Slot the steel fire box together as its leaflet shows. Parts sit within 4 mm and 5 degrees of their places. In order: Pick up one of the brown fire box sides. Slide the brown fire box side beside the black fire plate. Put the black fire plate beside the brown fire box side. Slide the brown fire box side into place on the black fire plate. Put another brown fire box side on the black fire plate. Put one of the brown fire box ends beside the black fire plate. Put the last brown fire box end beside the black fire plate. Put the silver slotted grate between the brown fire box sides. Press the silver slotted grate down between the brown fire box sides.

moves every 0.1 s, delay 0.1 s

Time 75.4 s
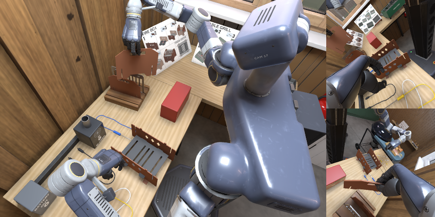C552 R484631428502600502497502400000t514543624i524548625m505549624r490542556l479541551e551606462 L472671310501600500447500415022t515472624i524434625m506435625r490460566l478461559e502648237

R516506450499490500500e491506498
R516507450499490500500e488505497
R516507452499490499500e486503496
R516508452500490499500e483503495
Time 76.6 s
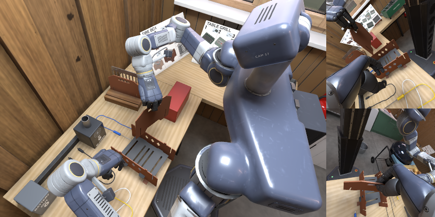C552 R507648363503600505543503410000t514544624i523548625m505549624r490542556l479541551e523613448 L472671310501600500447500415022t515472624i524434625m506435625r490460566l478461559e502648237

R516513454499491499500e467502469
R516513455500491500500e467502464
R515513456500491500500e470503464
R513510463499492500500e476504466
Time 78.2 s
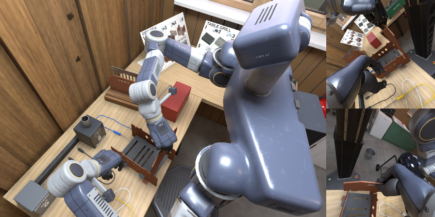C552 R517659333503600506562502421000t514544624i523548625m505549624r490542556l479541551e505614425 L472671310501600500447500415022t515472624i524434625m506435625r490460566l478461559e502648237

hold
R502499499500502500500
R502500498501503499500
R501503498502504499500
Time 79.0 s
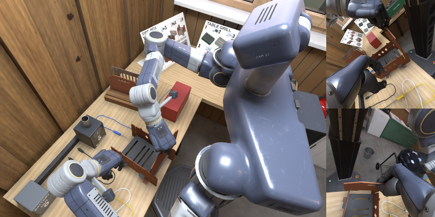C552 R517662332506600508556504417000t514544624i524548625m505549624r490542556l479541551e504615424 L472671310501600500447500415022t515472624i524434625m506435625r490460566l478461559e502648237

R502515501e500506499
R501519501e500507499
R501520500e500510500 Le499498500
R501515501e501508500
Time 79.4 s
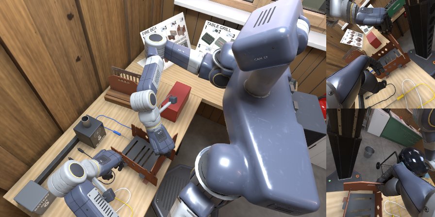C552 R518670332506599508556504417000t514544623i523548625m505549624r490542556l479541551e504618424 L472671310500600500447500415022t515472624i524434625m506435625r490460566l478461559e501649237

R502509501
R502504501
hold
hold
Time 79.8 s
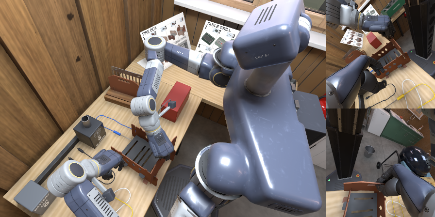C552 R518675332506599508556503417000t514544623i523548625m505549624r490542556l479541551e505621424 L472671310501600500447500415022t515472624i524434625m506435625r490460566l478461559e502648237

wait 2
R501499501
R501502501
R501504501
R501506501500501500500
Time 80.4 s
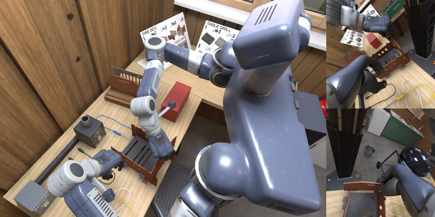C552 R517676332506600508556504417000t514544623i523548625m505549624r490542556l479541551e505622424 L472671310501600500447500415022t515472624i524434625m506435625r490460566l478461559e502648237

R502507501t504516493i497489495r499501499l500501500
R502506501
R501504501
R501502501
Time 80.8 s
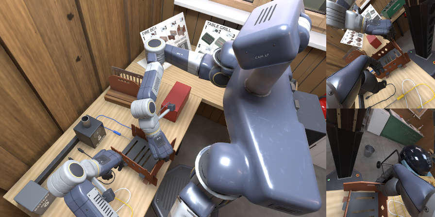C552 R517680332506599508555504417000t515544623i525547625m505549624r490543556l478542551e505624424 L472671310501600500447500415022t515472624i524434625m506435625r490460566l478461559e502648237

R502500500
hold
hold
hold
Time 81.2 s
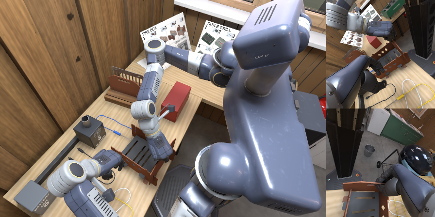C552 R517681332506600508555504417000t515544623i526547625m505549624r490543556l478542551e505625424 L472671310501600500447500415022t515472624i524434625m506435625r490460566l478461559e502648237

R501502501
R501507501
R501514500e500506499
R502519500e500507497
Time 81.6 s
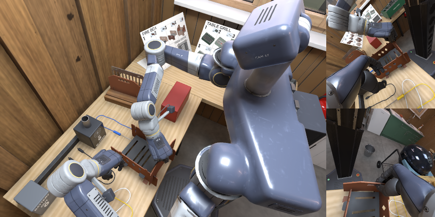C552 R517684332506599508555504417000t515544623i526547625m505549624r490543556l478542551e505627424 L472671310501600500447500415022t515472624i524434625m506435625r490460566l478461559e502648237

R502520500501500500500e500510497
R502517499t504517493e500509497
R502511500e500506498
R502505500e501503500
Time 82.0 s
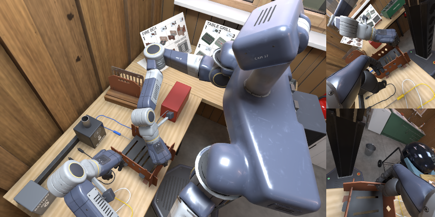C552 R517693332506599509555504417000t515544623i526547625m505549624r490543556l478542551e505630423 L472671310501600500447500415022t515472624i524434625m506435625r490460566l478461559e502648237

Re501502500
hold
hold
hold
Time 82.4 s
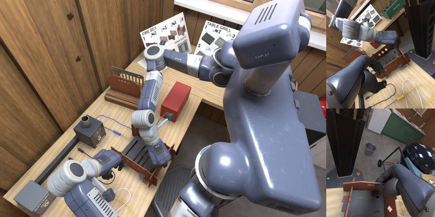C552 R517694332506599509555504417000t515544623i526547624m505548624r490543556l478542551e505631423 L472671310501600500447500415022t515472624i524434625m506435625r490460566l478461559e502648237

R501501501t502509497i497495498m500497499
Rt499500500i500499500m500499500
Rt500498500i500501500m500502500
Rt500497500i500502500m500503500
Rt500497500i501504500m500505500
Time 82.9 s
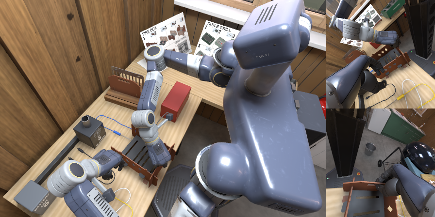C552 R517694332506599509555504417000t515542624i526548625m505548624r490543556l478542551e505631423 L472671310500600500447500415022t515472624i524434625m506435625r490460566l478461559e502648237

Rt500490500i500513500m500511501r500499502l500499501
Rt500488501i500518502m501518502r500498506l501498505
Ri499513500m501519502r500499505l500499504
R502500500i498507500m502518502r500499503l500499503
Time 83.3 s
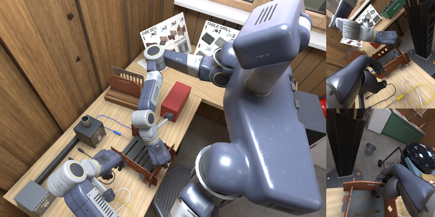C552 R517694332506599509555504417008t515534624i526559625m505556623r490542558l478541552e505631423 L472671310501600500447500415022t515472624i524434625m506435625r490460566l478461559e502648237

Rm502507502r501498504l501498503
Rt500499500m501497501l501498503
Ri499500500m500494500r500499503
Rr500500502
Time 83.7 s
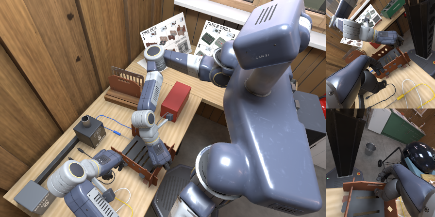C552 R517694332506599509555504417024t515529625i524565625m507571626r490539564l479538557e505631423 L472671310501600500447500415022t515472624i524434625m506435625r490460566l478461559e502648237

Rl500501501
R502497501m500499500r500501501
R502492501l500501501
R501484501l500500501
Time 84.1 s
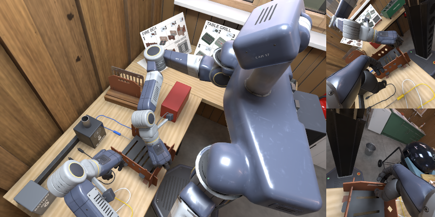C552 R517694332506599509555504417022t515529625i524565625m507566625r490540565l479539558e505631423 L472671310501600500447500415022t515472624i524434625m506435625r490460566l478461559e502648237

R501476501e498486501
R500469505500501500500e500482506
R497465512500503500500e505482514
R490472526500506500500e514486526
